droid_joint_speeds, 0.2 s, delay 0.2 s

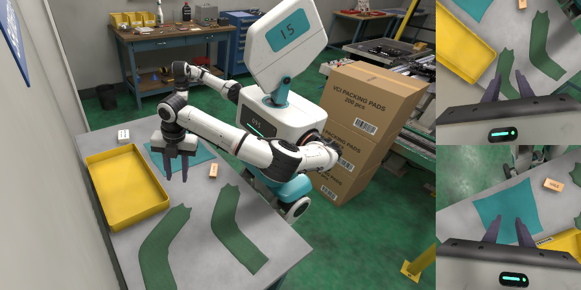R joints 42 84 -13 130 -69 113 -103, 281 -351 991, -3 7 -100, 48 87 4, 40. L joints 114 12 -92 69 -67 100 -69, 497 37 1062, -1 -2 -100, -79 62 -1, 40. Torso joints 306. Base. Camera 702 558 1636, -44 -65 -62, -85 53 6

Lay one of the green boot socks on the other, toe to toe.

[0.74, -0.68, -0.84, -0.08, -0.17, 0.07, 0.82, 0.68, -0.04, 0.09, -0.09, -0.07, 0.00, -0.02, 0.31, 0.68, -0.003, 0.000, 0.000, 0.00]
